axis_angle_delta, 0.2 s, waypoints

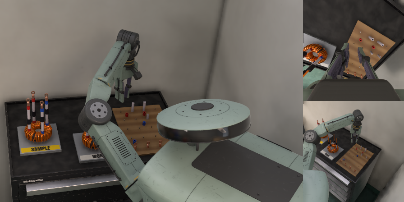R 648 -371 120, 0 1 -100, -23 -97 0, 24. Base. Camera -288 1022 1244, 41 -72 -56, -83 -56 10

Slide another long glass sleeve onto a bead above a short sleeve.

position: -0.4 -4.3 -2.9; rotation: -0.22 -0.24 -0.94 1.4
base: 0.0 0.0 0.0
